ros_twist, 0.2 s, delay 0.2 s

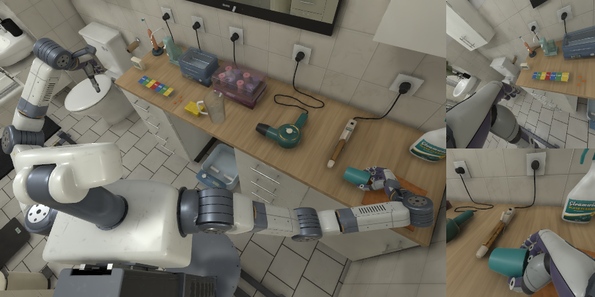R 253 -750 891, 38 52 -77, 80 -59 0, 37, tips 15 11 124, 15 82 125, 6 44 67, -10 40 60, -21 40 54. L 615 253 1189, 0 0 -100, -98 -21 0, 96, tips 15 12 123, 21 -106 124, 4 -106 125, -13 -107 122, -28 -104 102. Base. Camera -94 -319 1756, 52 11 -85, -1 -99 -13

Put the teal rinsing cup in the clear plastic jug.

right_twist: {linear: {x: 0.010, y: 0.008, z: 0.052}, angular: {x: -0.51, y: 0.38, z: -0.02}}
right_gripper: {position: 0.022}
right_thumb: {thumb_x: 0.000, thumb_y: 0.000, thumb_z: 0.000}
right_index: {index_x: 0.000, index_y: 0.000, index_z: 0.000}
right_middle: {middle_x: 0.000, middle_y: 0.000, middle_z: 0.000}
right_ring: {ring_x: 0.000, ring_y: 0.000, ring_z: 0.000}
right_little: {little_x: 0.000, little_y: 0.000, little_z: 0.000}
left_twist: {linear: {x: 0.000, y: 0.000, z: 0.000}, angular: {x: 0.00, y: 0.00, z: 0.00}}
left_gripper: {position: 0.096}
left_thumb: {thumb_x: 0.000, thumb_y: 0.000, thumb_z: 0.000}
left_index: {index_x: 0.000, index_y: 0.000, index_z: 0.000}
left_middle: {middle_x: 0.000, middle_y: 0.000, middle_z: 0.000}
left_ring: {ring_x: 0.000, ring_y: 0.000, ring_z: 0.000}
left_little: {little_x: 0.000, little_y: 0.000, little_z: 0.000}
cmd_vel: {linear: {x: 0.000, y: 0.000}, angular: {z: 0.00}}
